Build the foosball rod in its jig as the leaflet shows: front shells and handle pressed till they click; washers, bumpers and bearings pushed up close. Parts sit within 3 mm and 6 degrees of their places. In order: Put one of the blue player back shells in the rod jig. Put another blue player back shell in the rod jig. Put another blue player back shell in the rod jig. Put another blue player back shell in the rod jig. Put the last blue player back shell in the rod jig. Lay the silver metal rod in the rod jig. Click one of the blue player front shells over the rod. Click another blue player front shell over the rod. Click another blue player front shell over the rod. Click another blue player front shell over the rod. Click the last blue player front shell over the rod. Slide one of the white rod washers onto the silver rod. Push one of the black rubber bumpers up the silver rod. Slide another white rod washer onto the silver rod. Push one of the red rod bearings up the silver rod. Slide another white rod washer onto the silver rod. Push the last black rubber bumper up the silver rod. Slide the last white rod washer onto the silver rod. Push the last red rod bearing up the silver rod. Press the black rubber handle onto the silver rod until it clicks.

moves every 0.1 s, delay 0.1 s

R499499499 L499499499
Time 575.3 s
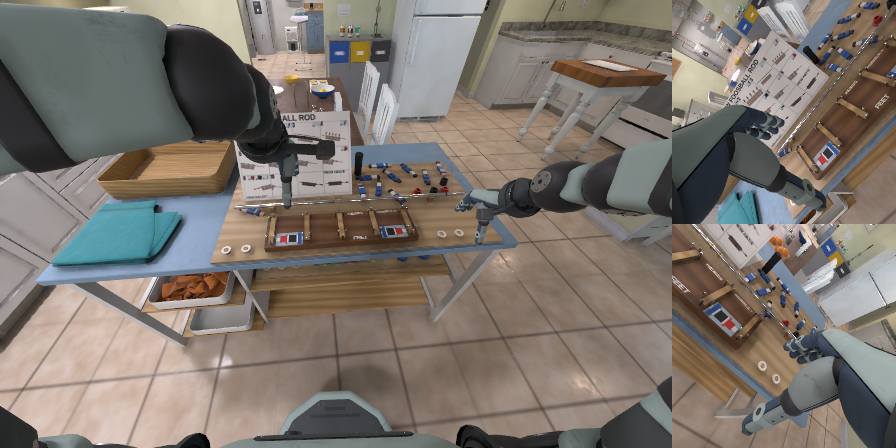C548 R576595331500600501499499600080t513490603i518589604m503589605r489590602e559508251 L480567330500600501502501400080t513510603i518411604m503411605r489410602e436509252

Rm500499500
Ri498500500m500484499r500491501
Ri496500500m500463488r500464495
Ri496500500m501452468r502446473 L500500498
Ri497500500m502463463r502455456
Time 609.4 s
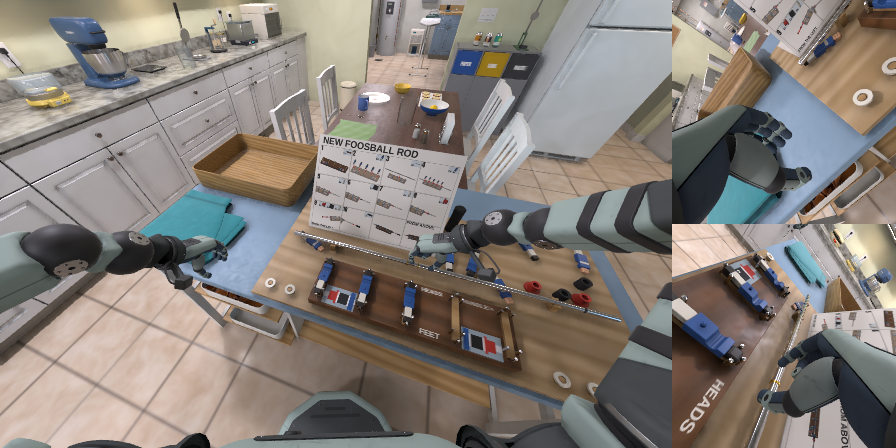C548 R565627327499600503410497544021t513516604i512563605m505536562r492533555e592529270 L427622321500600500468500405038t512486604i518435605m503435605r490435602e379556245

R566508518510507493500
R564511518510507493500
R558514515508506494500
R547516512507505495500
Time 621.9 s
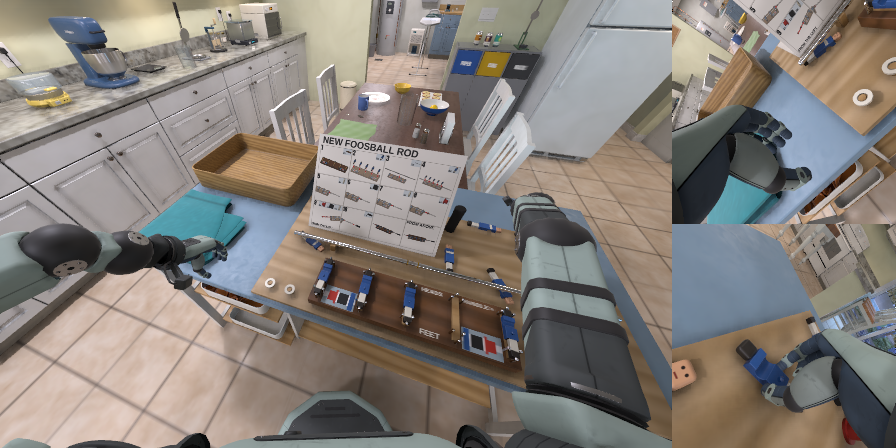C548 R653644354500600500600500501010t513523604i513554605m506537558r492534551e586574297 L427622321500600500468500405038t512486604i518435605m503435605r490435602e379556244

hold
Rm500500498r500500498
hold
R500497498
R500493498m500500498r500501499
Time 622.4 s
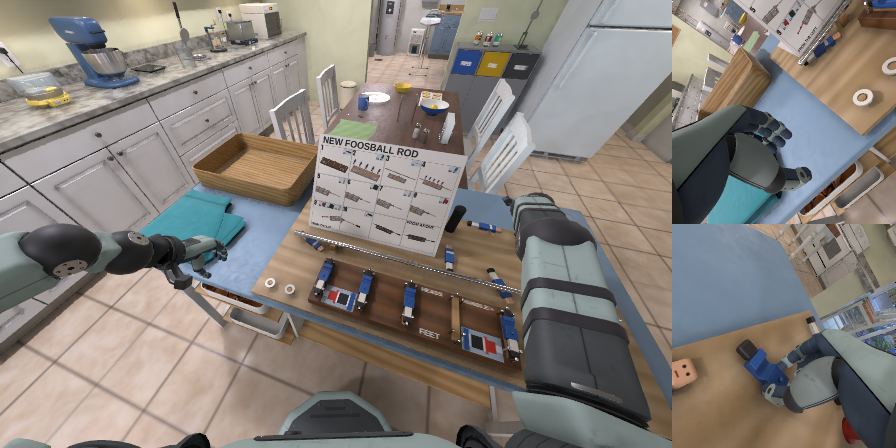C548 R653644354500600500600500501010t513523604i513554605m506537555r492534549e586573297 L427622321500600500468500405038t512486604i518435605m503435605r490435602e379556244

R496489496
R489485492501501500500
R478483484501503500500
R465483475501504499500m500501500r500501499
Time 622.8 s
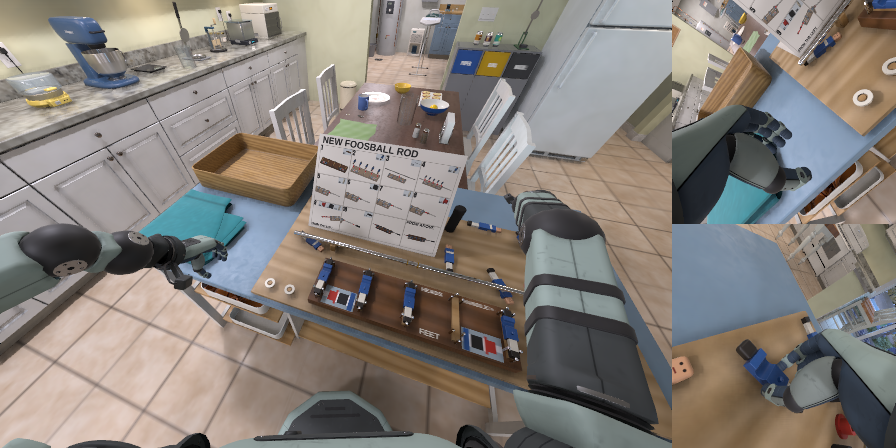C548 R651640353499600501600501501010t513523604i513554605m506537553r492535548e584567297 L427622321500600500468500405038t512486604i518435605m503435605r490435602e379556244

R455486466500505499500
R448488460500506500500
R445491458501507500500e471457486
R444491458501507500500e470462485
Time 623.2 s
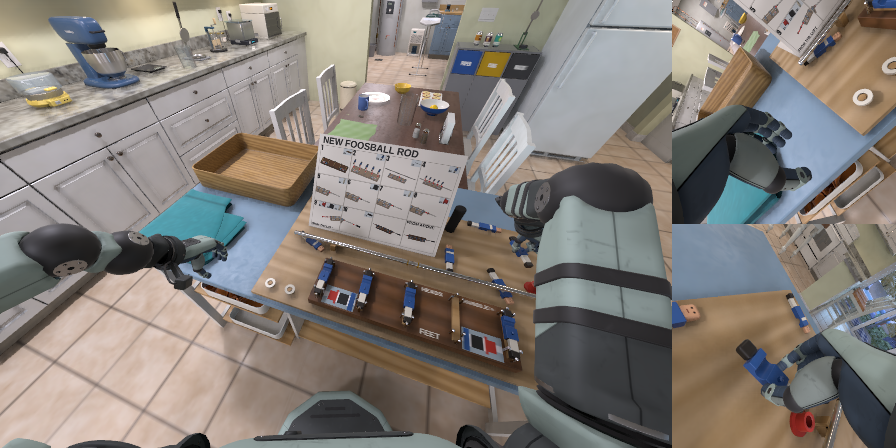C548 R631634338500600503600500492010t513523604i513554605m506538553r492536547e572541292 L427622321500600500468500405038t512486604i518435605m503435605r490435602e379556244

R444491457500507500500e472467483
R444492457500507501500e473471482
R444492458501507501500e473475481
R444492458501507500500
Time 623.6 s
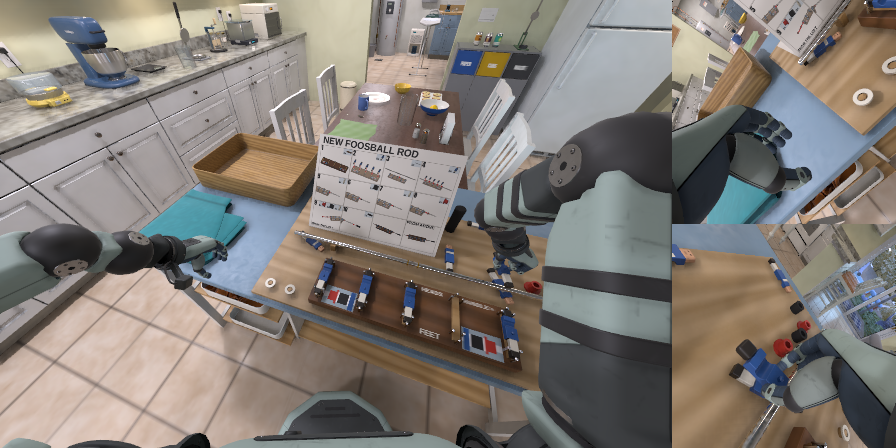C548 R610631323501600504599500484010t513523604i513554605m506538553r492536547e563530286 L427622321500600500468500405038t512486604i518435605m503435605r490435602e379556244

R445492457500508500500
R446493458500508500500
R451495463500507501500
R460499469500505501500
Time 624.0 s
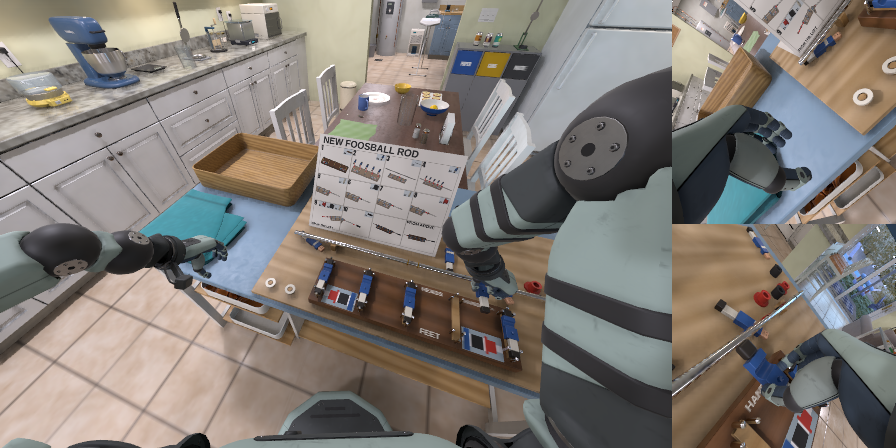C548 R584627304502600506596499472010t513523604i513554605m506538553r492536547e549519275 L427622321500600500468500405038t512486604i518435605m503435605r490435602e379556245

R471503478500504501500
R484505487
R493504494
hold
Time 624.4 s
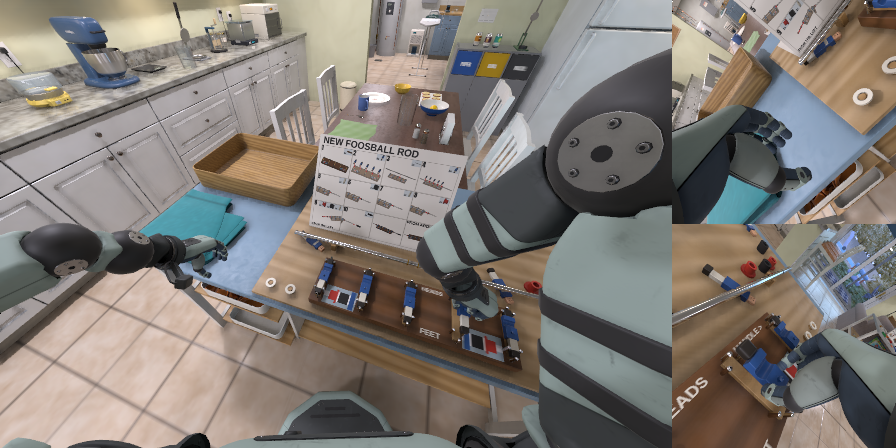C548 R574628296502600506595500468010t513523604i513554605m506538553r492536547e545519273 L427622321500600500468500405038t512486604i518435605m503435605r490435602e379556245

hold
hold
R501500499
hold
R502501500
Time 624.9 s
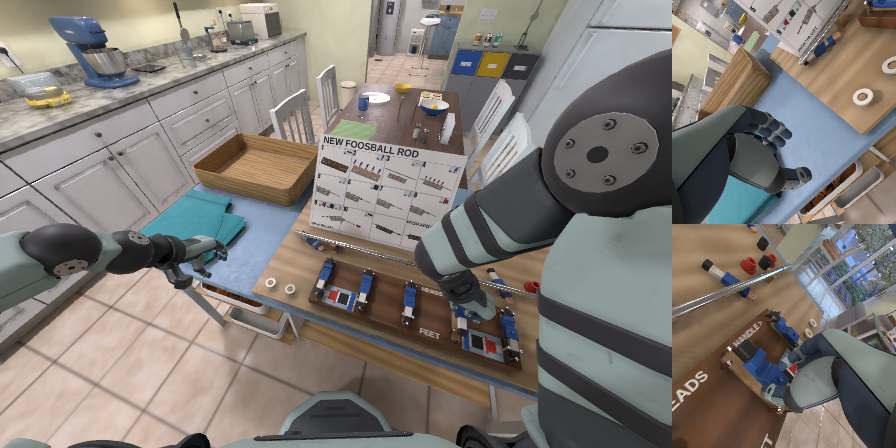C548 R573629296502600506595500468010t513523604i513554605m506538553r492536547e545519273 L427622321500600500468500405038t512486604i518435605m503435605r490435602e379556245

R502501500
hold
hold
R502503498500501499500
R502506498500502498500
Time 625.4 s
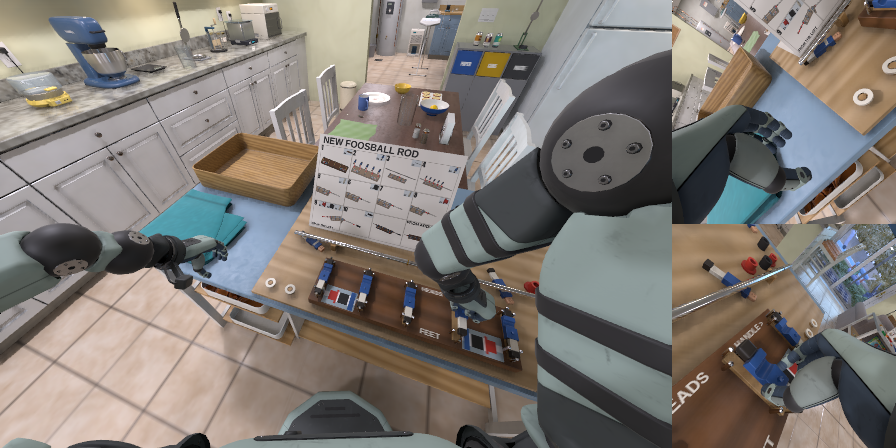C548 R573629296502600506595500468010t513523604i513554605m506538553r492536547e545519274 L427622321500600500468500405038t512486604i518435605m503435605r490435602e379556245

R502507499
R501507499
R501507498499500500500
R500508498498500501500
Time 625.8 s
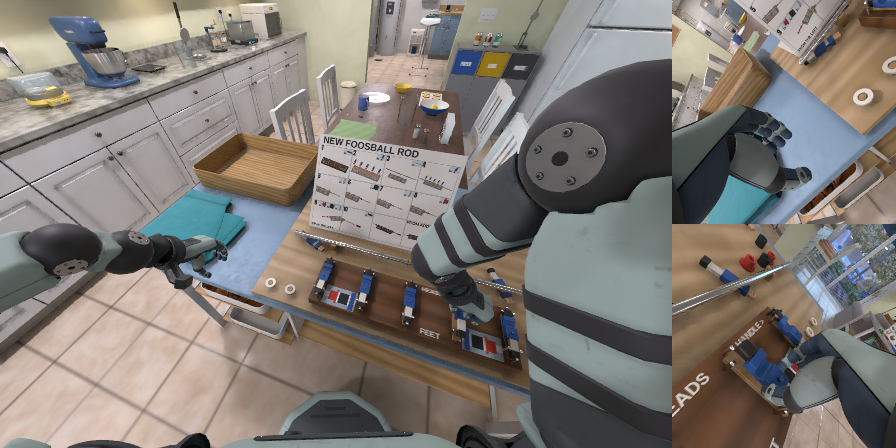C548 R574632296504600506594498466010t513523604i513554605m506538553r492536547e544521276 L427622321500600500468500405038t512486604i518435605m503435605r490435602e379556245

R500509499497500501500
R501511499496500502500
R502507499497500501500
hold
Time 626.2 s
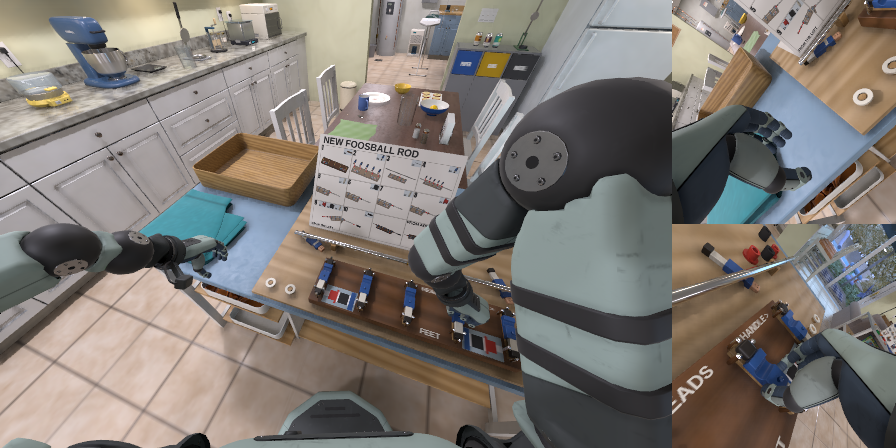C548 R574636295502600501594498466010t513523604i513554605m506538553r492536547e545525280 L427622321500600500468500405038t512486604i518435605m503435605r490435602e379556245

hold
R501502499
Lt500503500i499497501m500504498r500501500
Lt500510501i498489502m500517489r500512495
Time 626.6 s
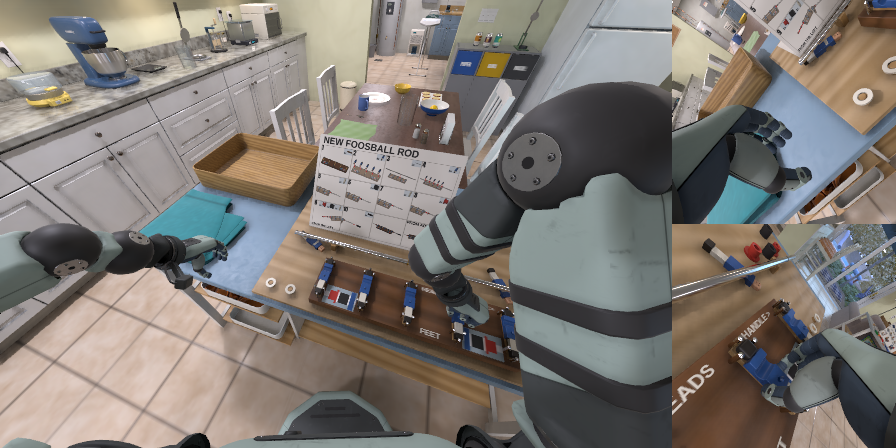C548 R574636296502600500594498466010t513523604i513554605m506538553r492536547e545525281 L427622321500600500468500405038t512486604i517434605m504436605r490435602e379556245

Lt500518501i496484501m501524476r501528479
Lt500520499i496480498m502523464r502530463
Lt500516498m502512469r501518460
Lm501504481r500505475
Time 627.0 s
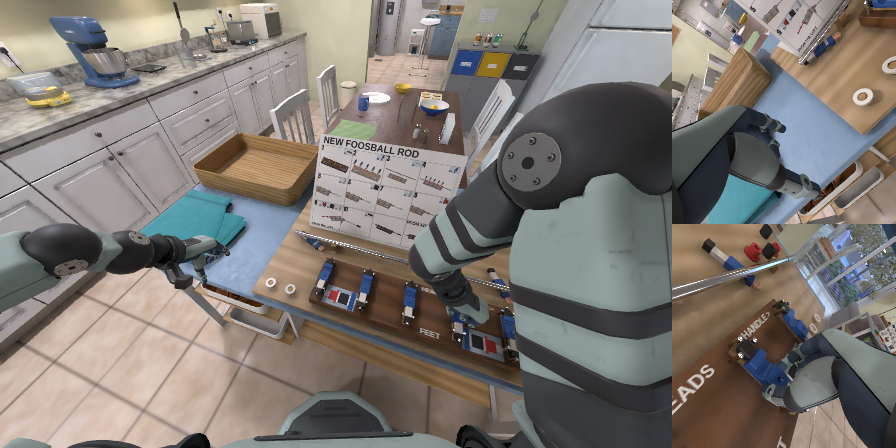C548 R574636296502600500594498466010t513523604i513554605m506538553r492536547e545525281 L427622321500600500468500405056t512506604i513413605m505463570r491467568e380556245

Lm500501493r501501491
Lm500501497r501500496
Rt501512497i502490497 L502499500t501499500i500502500
R501501499t500504499i500496499 L509500504t501495501i500505501m500500499
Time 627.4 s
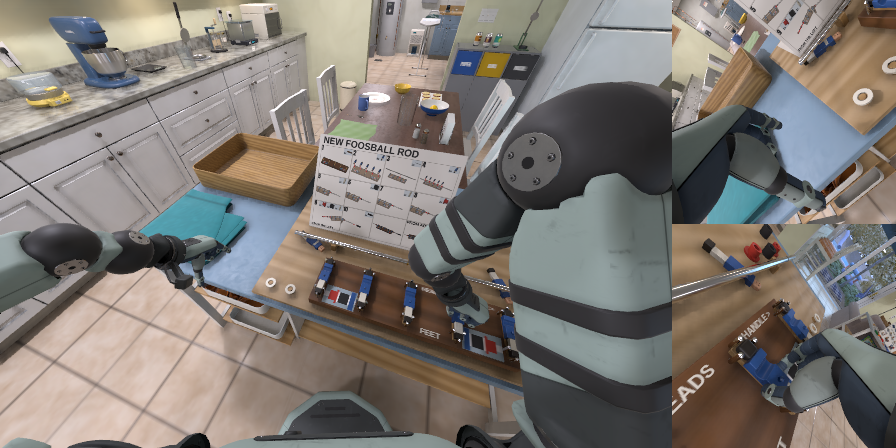C548 R574636296502600500594498466010t513523604i513554605m506538553r492536547e545525281 L427622321500600500468500405060t512510603i513411604m505464563r492467557e380556245

Rt500499500i500501500 L518502509t500492501i500508501r500500499
L531504518499500501500t500490501i500509501
Rt500499500 L543506525t500489500i500511500
Rt500499500i500501500 L554508531498500500500t500489500i500511500
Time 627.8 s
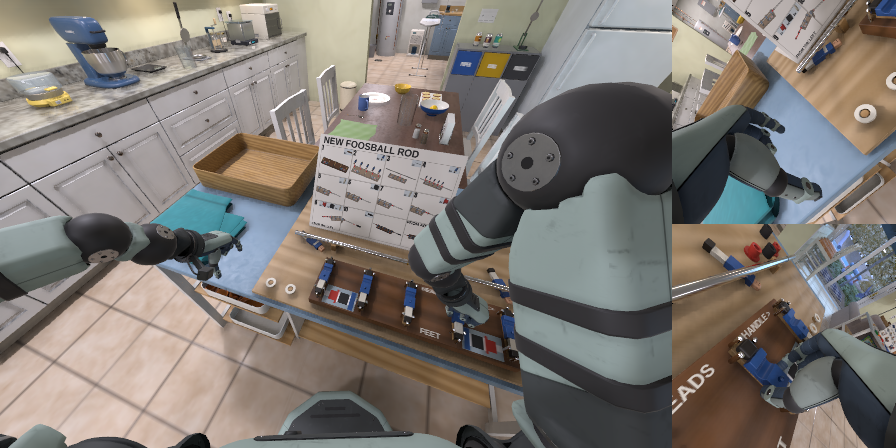C548 R574636296502600500594498466013t512521604i513556605m506538553r492536547e545525281 L439624329499600499467498405044t513500604i513423605m505464562r492466556e389545259

R501499499t500497500i500503500 L560508534t500488500i500511500
R501495499t500494500i500507500m500499503r500499502 L561509535499500500500t500488500i500511500
R502491499500498500500t500498500i500502500m500499504r500499504 L562509535499500501500t500496500i500504500
R509486501500493501500i500502500m499500505r500498505 L562509535499500501500t500492499i500508499m500500499r500500499e560509545
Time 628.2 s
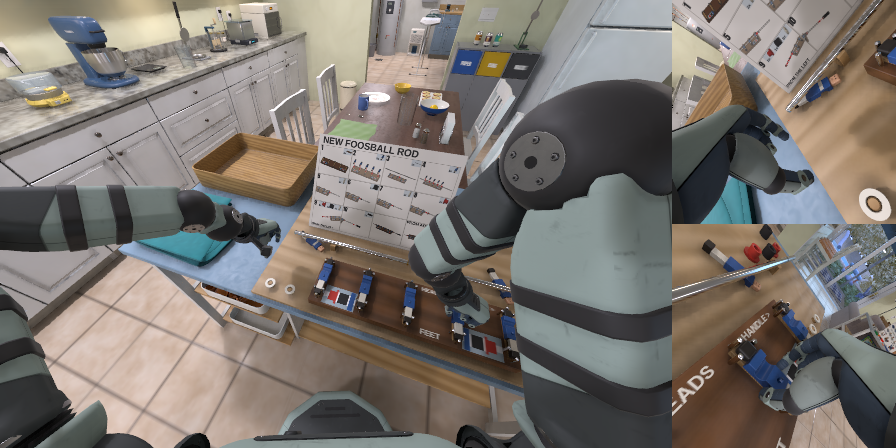C548 R574634295502600500595498467019t512517604i512561605m506537555r492535549e544523279 L464628343498600496467495406025t513487604i513435605m505464562r492466556e413540282

R518482504500486501500m499500505r500499505 L560509534499500500500t500502500i500501500m500499500r499500500
R530482507500476502500m500500505r500499504 L552510529499500500500t500499500i500504500m500500501
R539485510500467502500m500499503r500500503 L541511523t500498501m500500501
R546489512500461502500m500500502 L525509514t500491499i500508499m500500499r500500499
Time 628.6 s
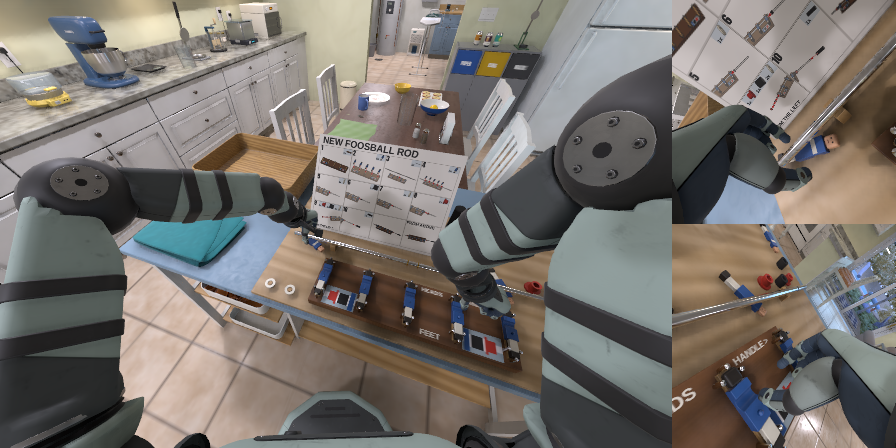C548 R585628298499600500600501499018t512518604i513561605m505537561r492533554e551517272 L486632356498600493467493406022t513486604i513438605m505463563r491466555e435547294

R549493513500458502500m500500501 L513507507t501479495i502519495m500500497r501500498
R547498512499459502500m500500501r500500501 Lt500499500i500499500m500500499r501500500
R545501511499461501500e561502474 L500501499500500500500i499494501m500500501
R544504511499462501500e546507480
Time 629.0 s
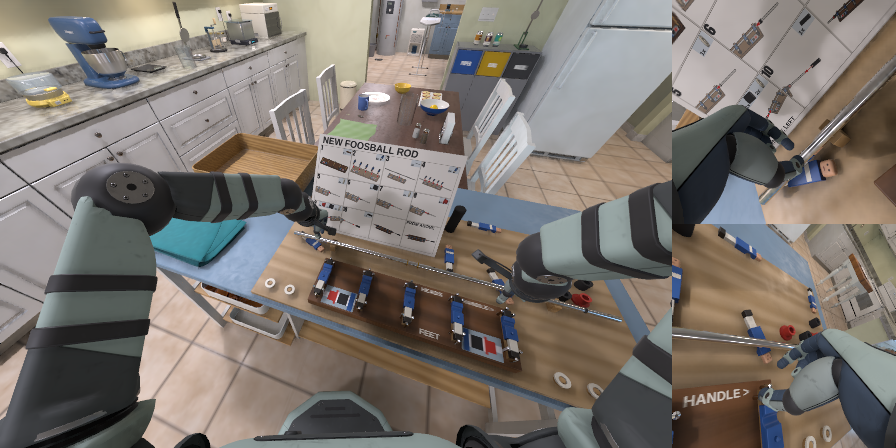C548 R605627304497600498583504555018t512518604i513561605m505537562r492534555e577516261 L489635358498600494467493406011t513478604i513444604m505463561r492466555e438549296

R544506513499462501500e537512489
R541509513499464501500e532518501
R537513510499468501500e528522511
R526513506499476501500e521521515
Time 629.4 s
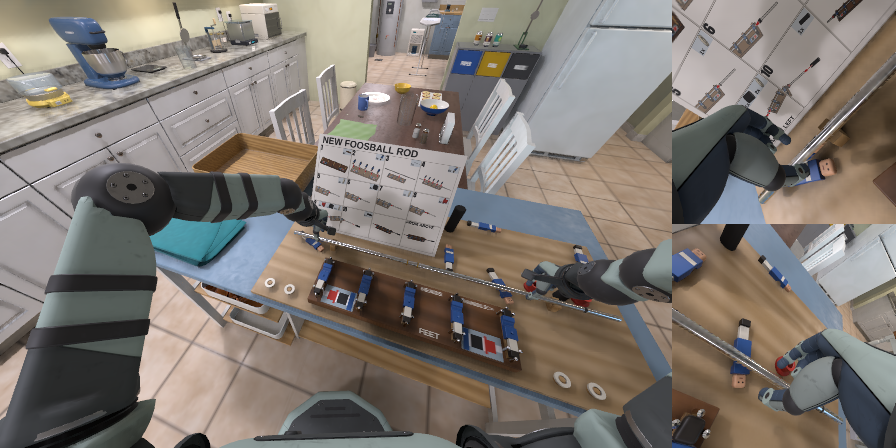C548 R621630309497600495550506586018t512518604i513561605m505536562r492534556e588520259 L489635358498600493467493406018t513482605i513440605m505463562r492466555e438549296

R515511503500485500500e513516513
R505506501e506510509
R500502499501498500500 L498499499
hold
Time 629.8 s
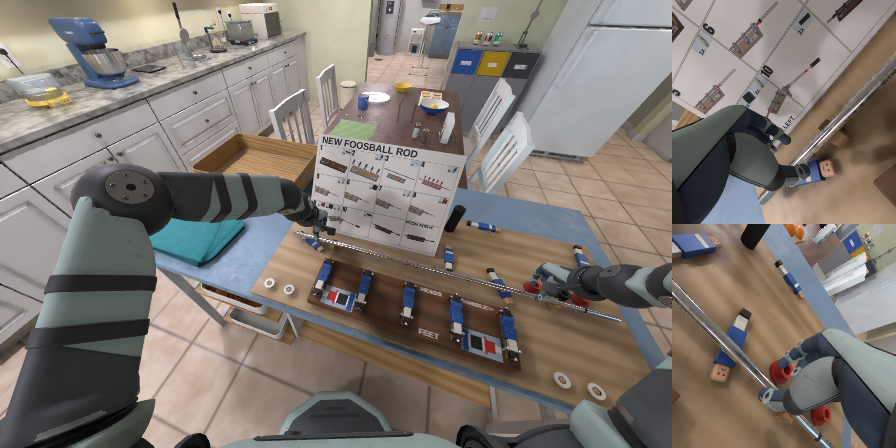C548 R627634310498600494533506594018t512518604i513561605m505536562r492534556e594526263 L489635358498600493467493406018t513482605i513440605m505463562r492466555e438549296

R499499499500500500500
hold
hold
hold
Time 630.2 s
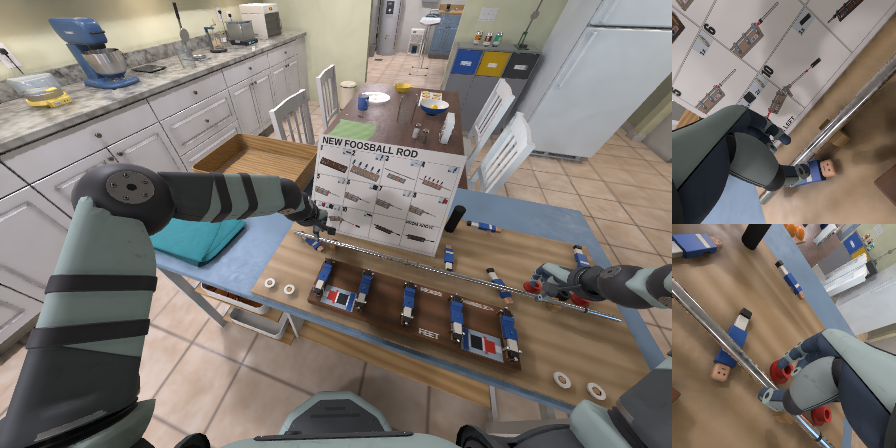C548 R627634310498600494532507594018t512518604i513561605m505536562r492534556e594526264 L489635358498600493467493406018t513482605i513440605m505463562r492466555e438549296

hold
R497498499 L498499499
R497497499
L498500499
R499499499
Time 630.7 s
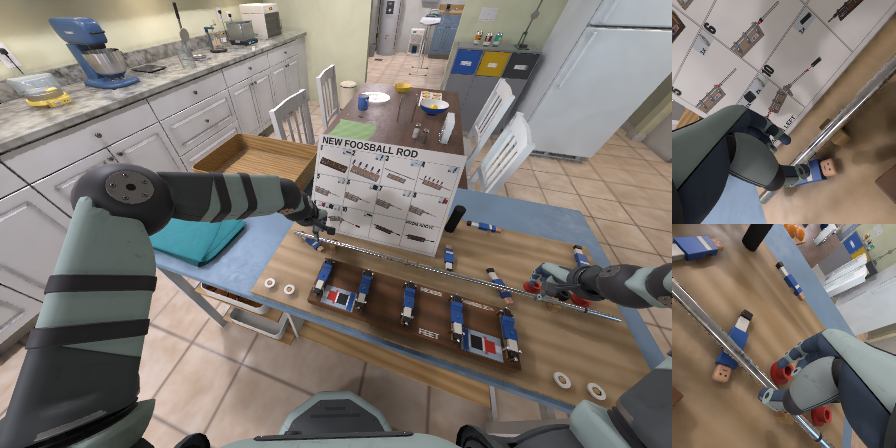C548 R626634310498600494532507594018t512518604i513561605m505536562r492534556e594526263 L489635358498600494467493406018t513482605i513439605m505463562r492466555e438549296

hold
hold
R499502499 L499503500
R499506500 L498508502
R499510500 L498513502
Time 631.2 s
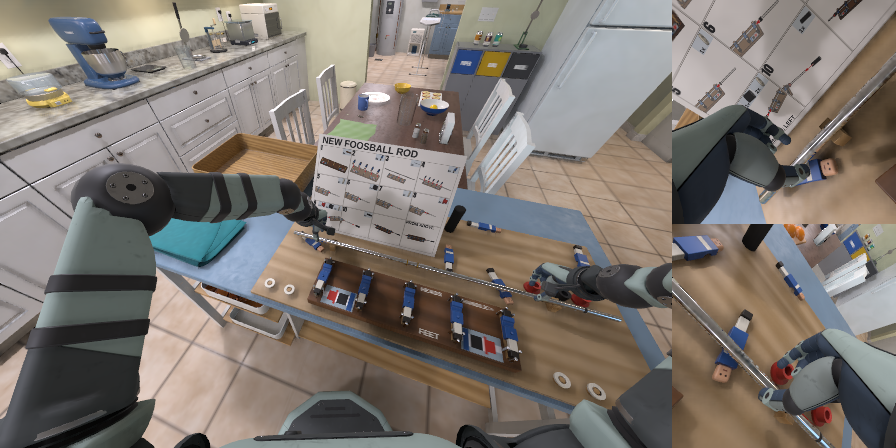C548 R626634310498600494533507594018t512518604i513561605m505536562r492534556e594526264 L489635358498600494467493406018t513482605i513439605m505463562r492466555e438549296

R499513500 L499515501t500499500
R499514499t500504500i500497500 L499515499t500495500i500503500
R499513499t500505500i500496500 L499513498t500494500i500504500
R498509498i500496500 L499509498
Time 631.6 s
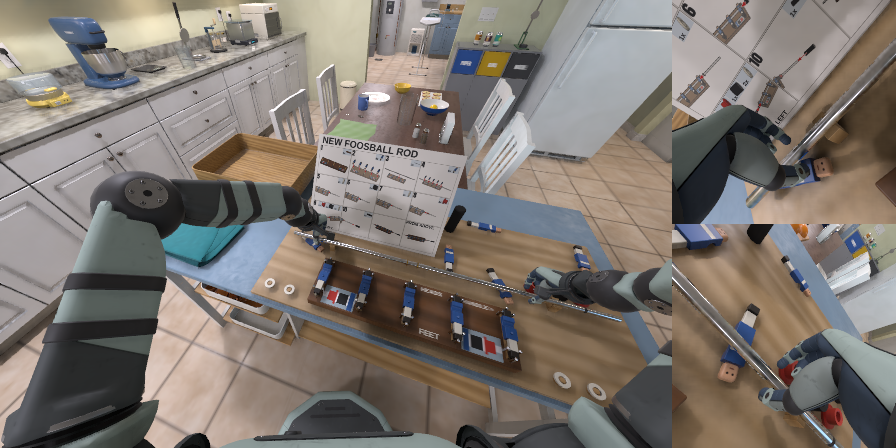C548 R626640310498600494532507594017t512519604i513560605m505536562r492534556e597530266 L488641359498600493468493406017t513481605i513440605m505463562r492466555e439553298

R499505499t500504500i500496500 L499507498t500495500i500504500
Rt500504500i500496500 L499508499t500494500i500504501
Ri500496500
Rt500504500i500495500 Lt501493499i501505500
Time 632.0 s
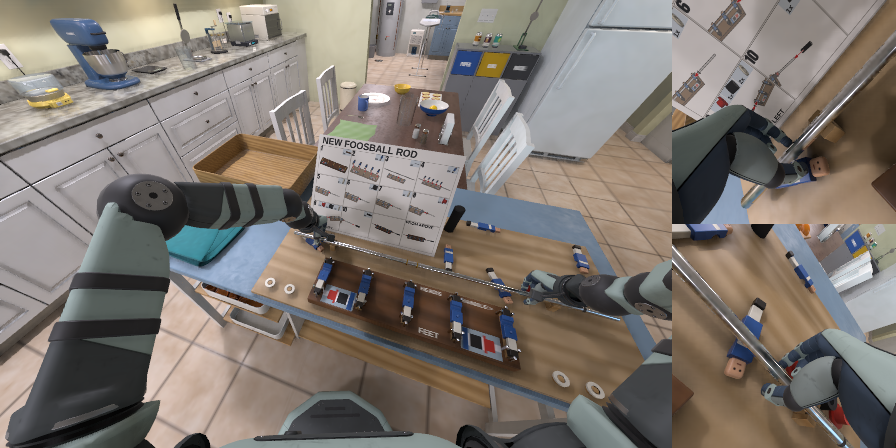C548 R626643311498600494532506594008t513525604i513555605m505536562r492534556e598532268 L489642360498600494468493406013t512480605i513445606m505463562r492466555e439554299

Rt500504500i500495500 Lt501491499i501507499
Rt500504500i501495500 Li501507499
Rt500504500i501495500
Rt500501499i500498499 Lt501491499i500502500
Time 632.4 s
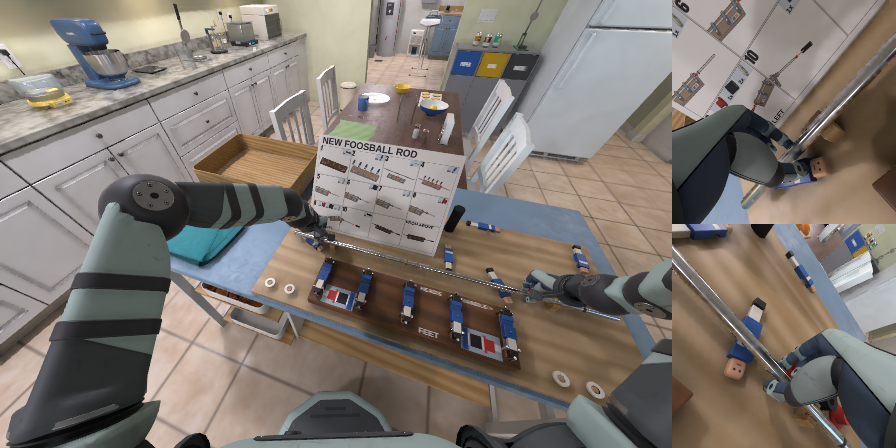C548 R626643311498600494532506594001t513529604i513550605m505537562r492534556e598532268 L489642360498600493468493406009t512479605i514452605m505463562r492466555e439554299

R500500501t501507498i501493498m500500499r500500499 Lt501490499
Rt500502500i500499500m500500501r499500500
Rt500505499i500496499m500500499r500500499 Lt501489499
R499499501t500509497i501491497m500500498r500500498 Lt501490498i500503499
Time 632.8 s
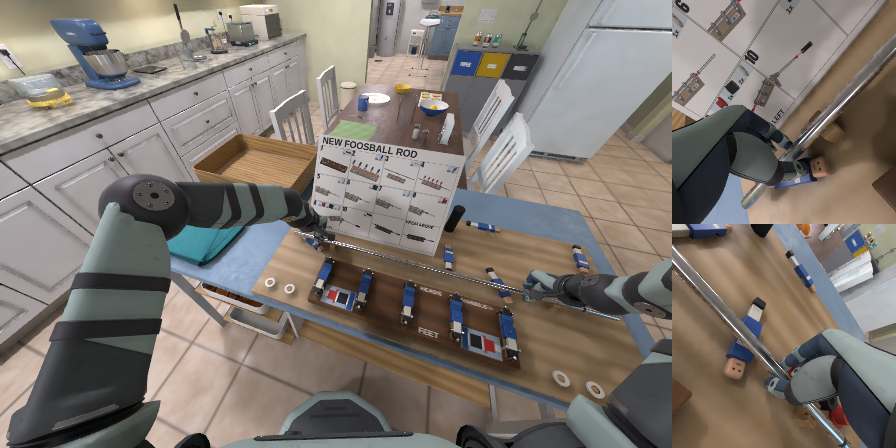C548 R626643311498600494532506594000t513531604i514546605m505536562r491534555e598533269 L489642360498600493468493406008t512479606i514453605m505463562r492466555e439554299

Rt501514494i502487494 Lt501484496i501508497m500500498r500500498
Rt501512495i502489495m500500497r500500497 Lt502478493i502513495m500500497
R499497501t501511496i502489495m500500497 L498507499t502477493i502513495r500500497
R499494501t501511496r500500498 L498505499i502512495m500500497
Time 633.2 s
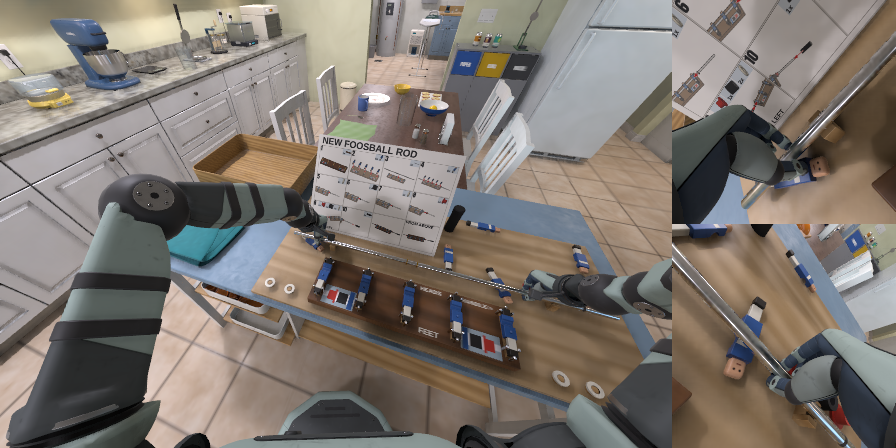C548 R626643311498600494533507594000t513534603i514544604m505537560r492534553e598533269 L488642360498600493468492406005t512478606i514456604m505463561r492466554e439554299

R499488500t501512496m500500497r500500498 L498498499i502512495m500500497r500500498
R498483498r500500498 L498491498r500500498
R497478494 L497481494m500500497r500500498
R495476487i502489496m500500498r500501498 L495475487t502486496r500500498
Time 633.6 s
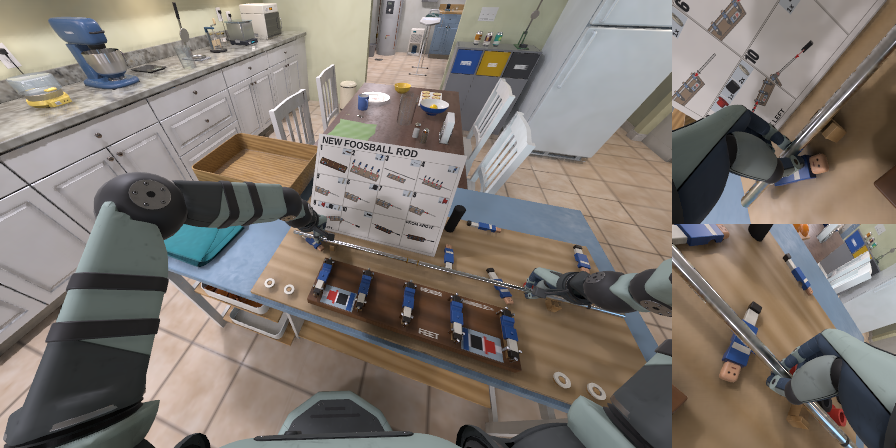C548 R626639310498600494533507594000t513534603i514544604m505537556r492534550e596530265 L488641359497600493468492406000t512471604i514457605m505463557r492466551e439553297

R492478476e487483489 L492477476t502488496i502511495m500500498r500500498
R489485467e484487497 L489485467m500500498r500500498
R486493461t501510496m500501498r500501498e483492506 L486493462t501490497i502510496m500500498r500499498e477489489
R485499460t501509497i501490496e487498510 L485500460
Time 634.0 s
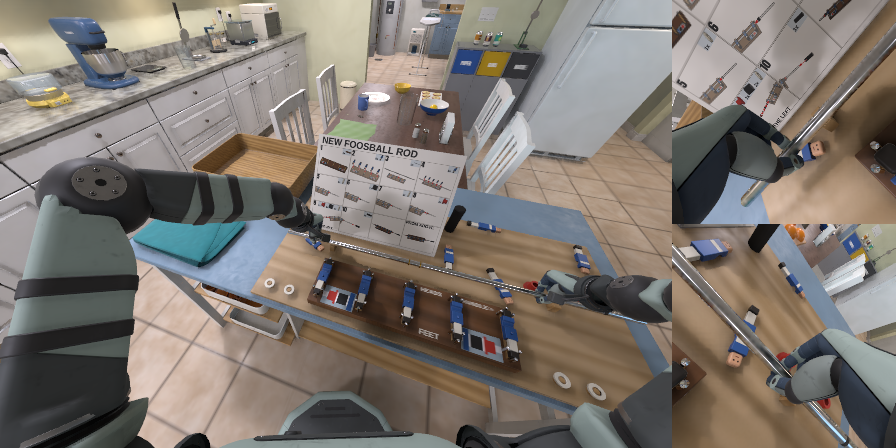C548 R623632302498600494533506594000t513534603i514544605m506537555r492535549e590523262 L485633350498600494467493406000t512471604i514456605m505463555r492466549e433545293

R487503464t501508497i501491496e497501504 L487503464i502511495m500499498
R490505470t501507498i501492497r500501499e503504502 L490505470m500499499r499499499
R494505480t501506498i501493497e504505505 L494505481t501491497
R497504489e501505507 L497504489
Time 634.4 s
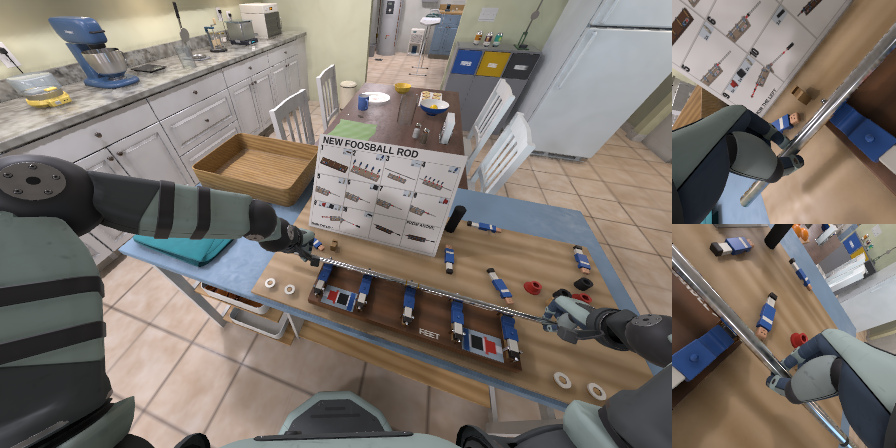C548 R619633287498600494533506594000t513534604i514544604m506538553r492536547e589522263 L481634336498600494467494406000t512471604i514457604m505462553r492465548e425542289

R498501496499500500500 L498502496t501489496i502511495r500499500
Ri501494498 Lt501488496
Lt501487496i502512494
Lt501487496i502513494
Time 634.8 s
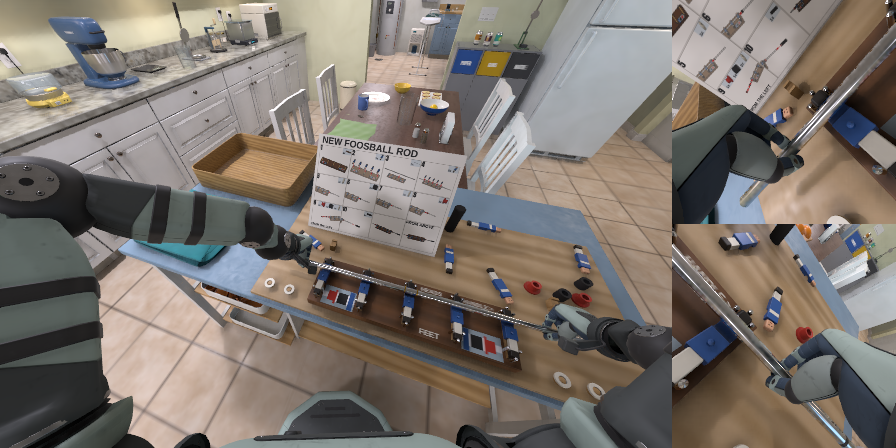C548 R617634285498600493533507594000t513533604i514545605m506538553r492536546e588523265 L480636333498600494468493406000t512471604i514457604m505462553r491464547e424542289

Ri501492497
hold
R499499498
Rt501506498i501494498 L500499498
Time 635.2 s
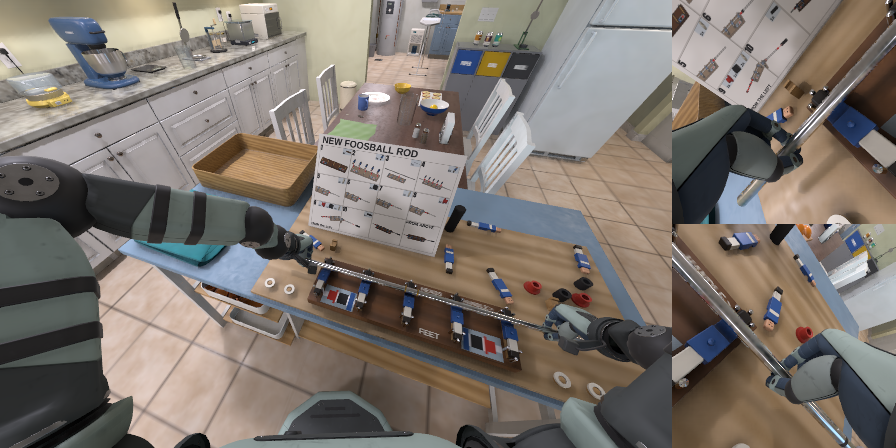C548 R618634285498600493533507594000t513533604i514545605m506538553r492536546e588523265 L479635333498600494468493406000t513469604i519460603m505462553r491464547e424542289

L500499498
Lt502490497
Rt501505499
Ri501494498r500500501
hold
R498498497t501504498i501495498m500500501 L499499498
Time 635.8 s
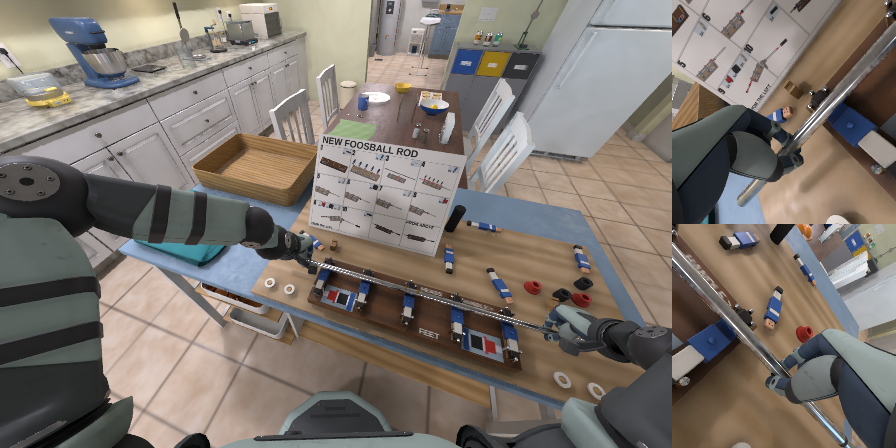C548 R618634285498600493533507594000t513533604i514545605m506538553r492536547e589523265 L480636333498600494468493406000t513469604i519460603m505462553r491464547e424542289

R498500497t501503499i501496499r500499501 L499502498t503490496i498509495
R499503498t501502499i501497499m500499502r500499502 L499505498
R499506499t501503499i500496499m500499502 L500507498t503490497
R499507499t501504499 L500507499i498510495
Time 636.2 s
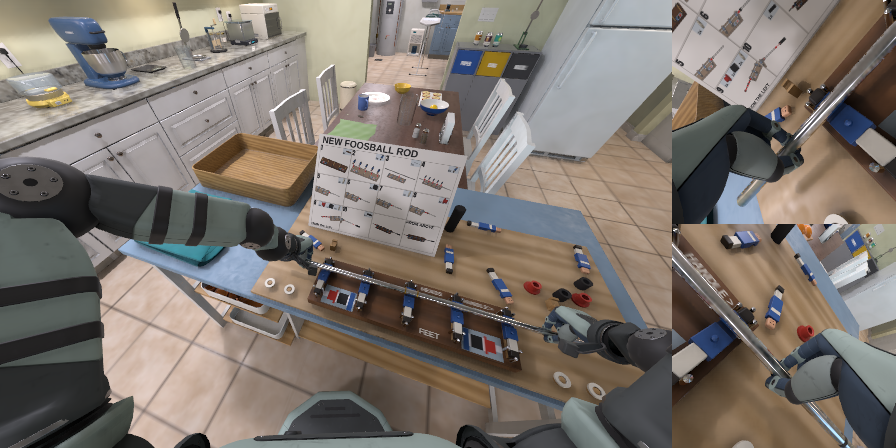C548 R618635284498600493533507594000t513532604i514545605m506537554r492535548e590524265 L480637333498600493468493406000t514469603i519460603m505462553r491464547e424543290

R499507499t500502499i500498499m500501500r500500499 L500507499t501495499i498506497
R498506499t500501500i501500500m500501499 L499506499t500501500i501500500
R498503498t500499500i500501500 L498504499i502498501
Ri500502500
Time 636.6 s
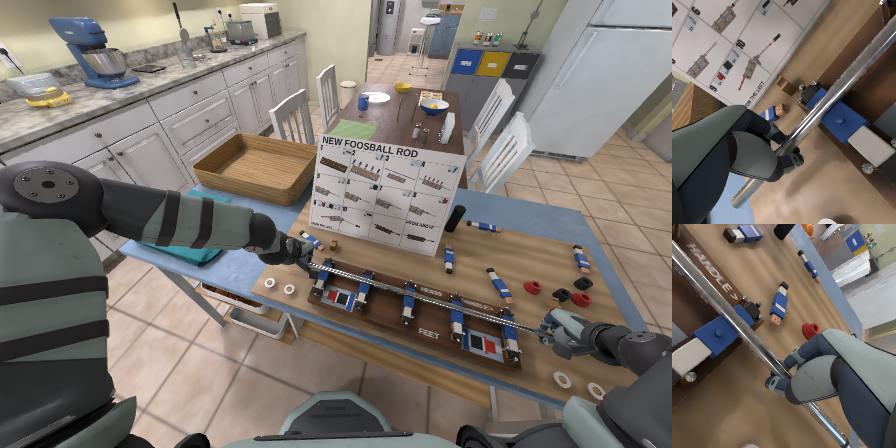C548 R617638284498600493533507594000t513532604i514545605m506538555r492535548e592526266 L480640333498600494467493406000t513469604i517461603m505462553r491464547e424545291

Rt500498500i500502500 Lt500504500i500492501m500501503r500501503
Rt500496500i499504500m500499501r500500502 Lt500508501i499487502m500500505r500501504
Rt500493500i499508500m500500503r500499504 Lt499511501i498484502m500500505r500501504
Rt500490500i499511500m500499505r500499505 Lt499509500i496486501m500500504r500501505
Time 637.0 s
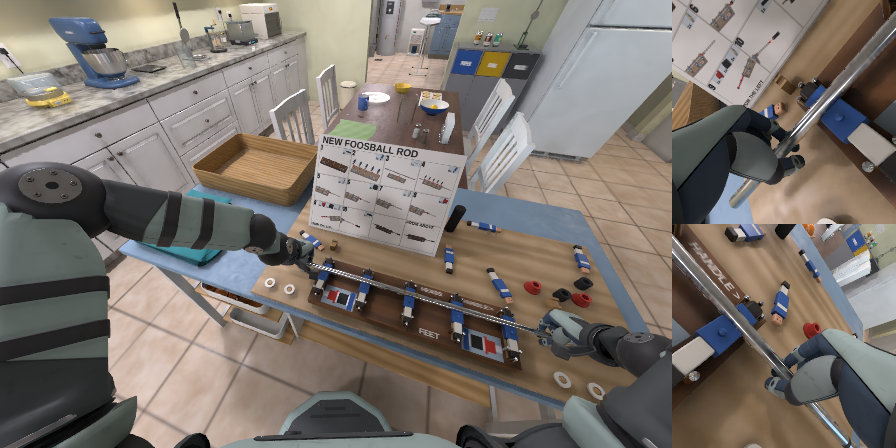C548 R617639284498600493533507594000t513530604i514548605m506537555r492535549e593527266 L480640333498600494467493406005t513475604i518451605m506463555r491465550e425545291

Rt500489501i499512501m500500504r500499505 Lm500502506
Rm500500502 Li497496500m500502507r500501503
Rm500500502r500500502 Lt500501500i498498500m499501507
Ri500501500r500500501 Lm499499506r500500501
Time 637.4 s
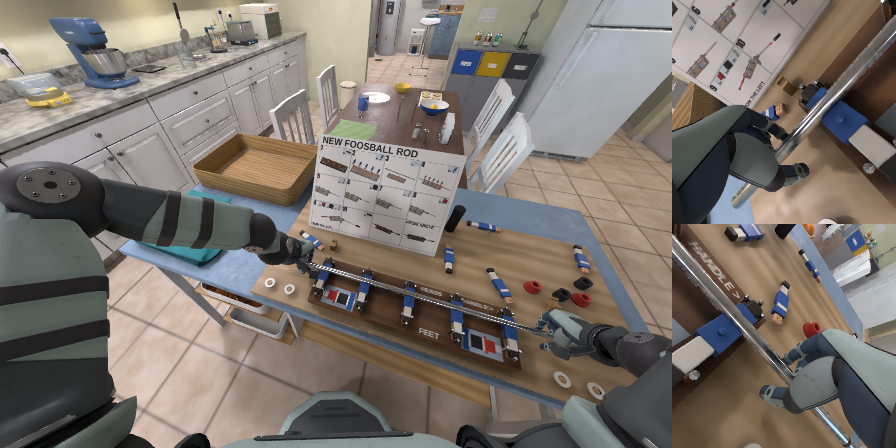C548 R617639284498600493533507594016t513520605i513559606m506537559r492534554e593527266 L480640334498600494467494406016t512481604i514440605m506464558r491466554e425545291

Rr500500501 Lm499499507
Rm500500502 Lm500498507
L498503498m500498507
R499498500m499500502 Lm500498506
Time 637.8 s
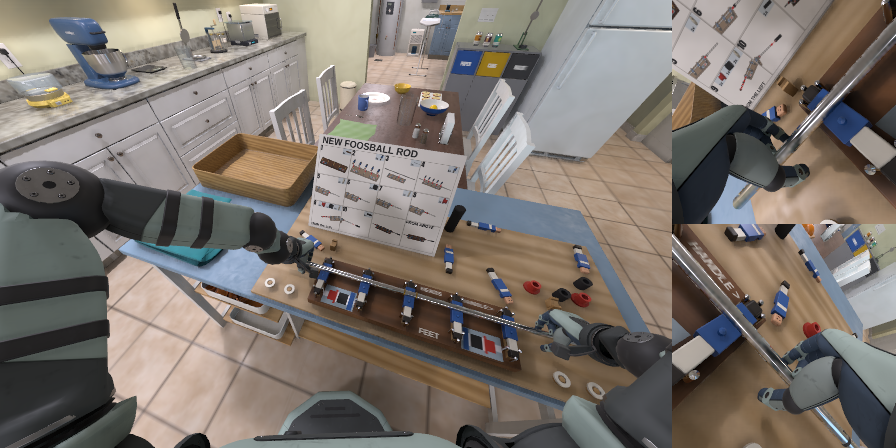C548 R617639284498600493533507594018t513518605i513560606m506537560r492534555e593527266 L480639334498600494467494406018t512482604i513439605m505464562r491466555e425545291

R499498499m499500503 L499500498
R500498498 L499498498m500498502
R500498498m500500501 L499497498m500499501
R499497499 L499497499m500499500
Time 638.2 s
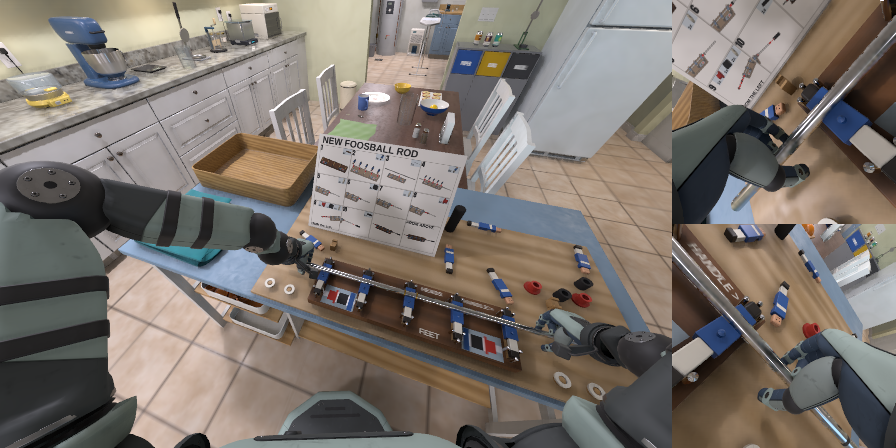C548 R618638284498600493533507594018t513517605i513561606m505537563r492534555e592526266 L480640333498600493467493406019t512482604i513439605m505462568r491466555e425545291

R499494499 L499495500m500501497
R498490500 L498490499
R496483504501500500500m500500499 L494483497m500501497
R495479511t500499500i500501500 L486478496t500502500i499498500
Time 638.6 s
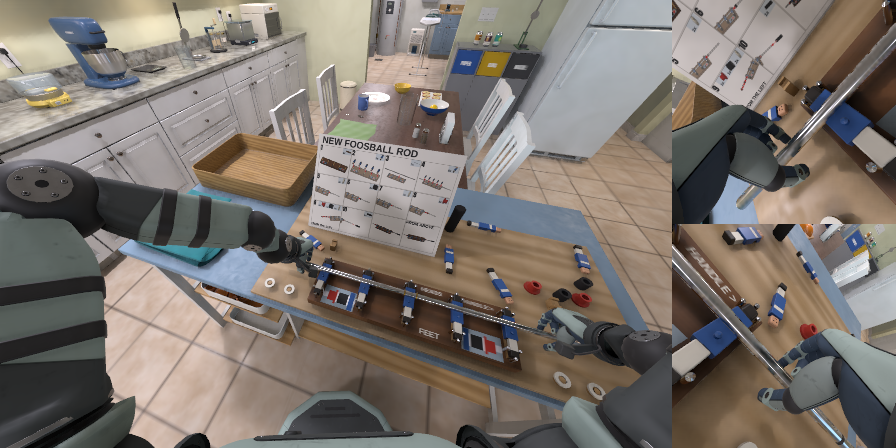C548 R617635284498600493533507594018t513517605i513561606m505537563r492534555e588523265 L479637333498600493467493406019t512482604i513439605m505462566r491466555e423542288

R494479524501500499500i500502500 L473475493501500499500m500500498
R495483539502501499500 L460474491
R498490554 L448476488502500499500m500501498
R502496563502501499500 L440481486502500500500e444506455
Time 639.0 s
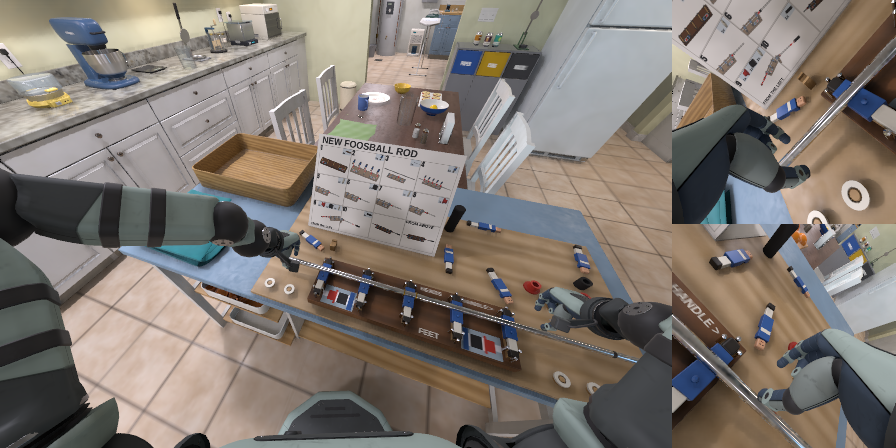C548 R616628298499600496533505594020t512517605i513562606m505537562r492534555e577521271 L467626330499600495468495406021t512484604i512438605m505462564r491466555e407538276

R506501566 L437486484502500500500e442517449
R509503567502500499500 L438491484502500499500
R511504567503500500500 L443496485502500499500
R512505566503501500500 L452499488
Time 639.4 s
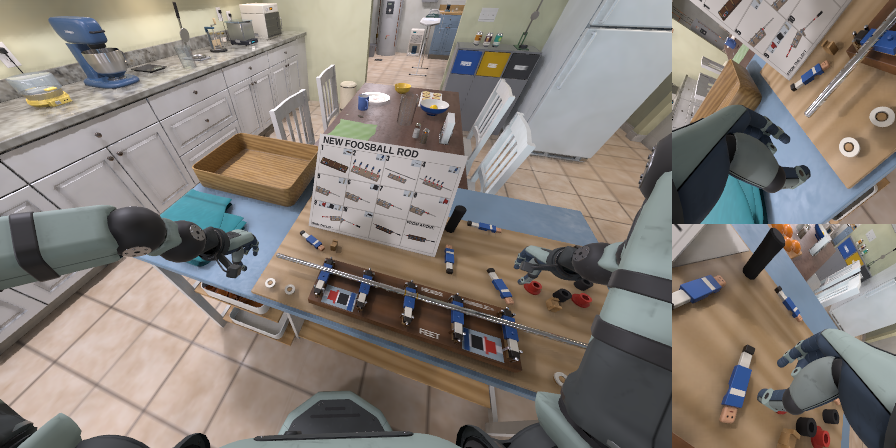C548 R619628326499600497533503594020t512517605i513563606m505537562r492534555e575530282 L441621324500600499468499405021t512484604i512437605m505463563r491466555e385548253

R514507566 L466502491501500500500
R515508567501501499500 L479502494
R516509565 L491501497
R515510560502501499500
